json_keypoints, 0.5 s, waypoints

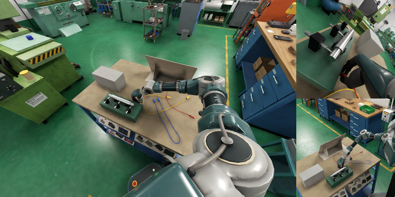R 567 -201 47, 2 -2 -100, 81 59 0, 9, tips 15 32 125, 24 56 126, 7 55 125, -10 43 56, -22 42 51. Base. Head -30 52. Camera 119 -43 688, 53 -30 -79, -50 -87 0
{"arm": {"points": [565.4, -198.4, 167.1, 555.9, -209.7, 47.2, 579.0, -192.8, 47.2], "thumb": [15.5, 31.7, 124.7], "index": [24.3, 55.7, 125.7], "middle": [7.1, 54.9, 124.9], "ring": [-10.3, 43.1, 56.1], "little": [-21.9, 42.0, 51.0]}, "base": [0.0, 0.0, 0.000], "head": [-0.522, 0.909]}

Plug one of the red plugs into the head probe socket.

{"arm": {"points": [566.8, -196.5, 169.7, 560.7, -204.8, 49.7, 576.8, -192.9, 49.7], "thumb": [21.9, 59.8, 113.6], "index": [21.2, 42.8, 120.5], "middle": [5.4, 42.3, 118.2], "ring": [-10.7, 42.6, 55.6], "little": [-21.5, 41.9, 50.9]}, "base": [-0.1, 0.0, 0.000], "head": [-0.520, 0.908]}
